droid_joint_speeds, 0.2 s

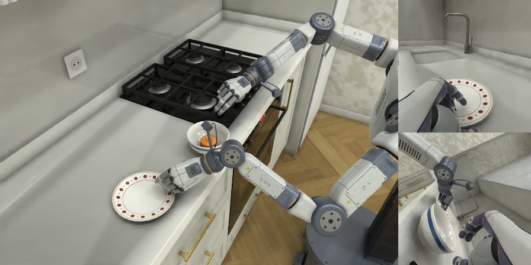R joints 104 2 -110 73 -128 0 -151, 631 243 98, 51 49 -71, -3 83 55, 33, tips 15 23 124, 23 70 125, 7 72 125, -10 42 59, -22 41 53. L joints 34 43 -2 87 9 -64 77, 690 546 31, 70 -6 -71, -34 -91 -25, 27, tips 15 -18 124, 15 -76 126, 6 -44 74, -10 -40 66, -21 -39 59. Torso joints 601. Base. Camera 317 1096 758, 33 -69 -64, -91 -42 -1

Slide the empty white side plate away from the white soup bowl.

[0.20, 0.61, 0.12, 0.67, -0.03, 0.09, -0.02, 0.55, 0.000, 0.000, 0.000, 0.000, -0.006, 0.001, 0.000, 0.000, 0.000, 0.000, -0.006, 0.015, -0.001, -0.002, 0.011, -0.02, -0.01, 0.01, -0.06, 0.00, 0.08, -0.01, 0.71, 0.000, 0.000, 0.000, 0.000, 0.000, 0.000, 0.000, 0.000, 0.000, 0.000, 0.000, 0.000, 0.000, 0.000, 0.000, 0.000, 0.000, 0.000, 0.00]
